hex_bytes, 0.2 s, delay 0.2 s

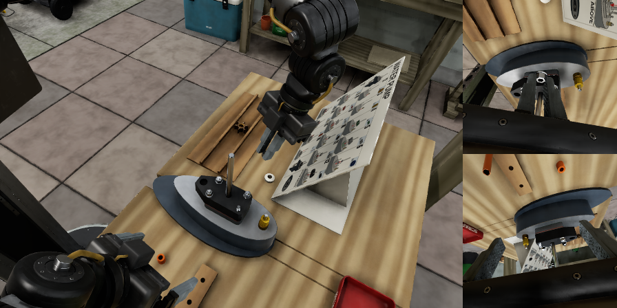R -88 477 160, 35 81 47, -80 0 60, 110. L 99 477 400, -30 94 -16, 56 4 -83, 12. Base. Camera 1468, 4 77 63, 100 -5 0

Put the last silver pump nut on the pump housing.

80080080080080080000D7748B08548827929B6FFF800800800
